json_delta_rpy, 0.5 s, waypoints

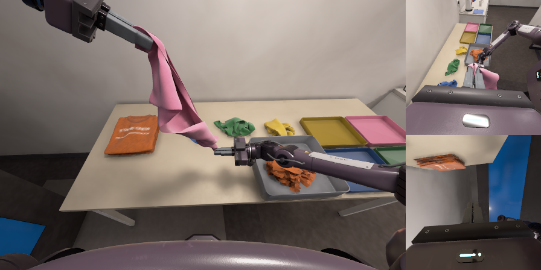R 473 -59 241, 7 99 -14, -100 7 -1, 2. L 447 109 665, 20 -81 -56, -98 -18 -9, 3. Base. Head 0 50. Camera 133 0 762, 64 0 -77, 0 -100 0

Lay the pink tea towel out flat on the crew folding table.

{"right": {"position": {"x": -3.0, "y": -13.9, "z": -5.0}, "rotation": {"roll": 1.2, "pitch": 0.2, "yaw": -0.4}, "grip": 0.45}, "left": {"position": {"x": 0.2, "y": -3.1, "z": 22.9}, "rotation": {"roll": -1.9, "pitch": -0.5, "yaw": 0.3}, "grip": 0.04}, "base": {"forward": -0.1, "left": 0.1, "turn_left": 0.0}}
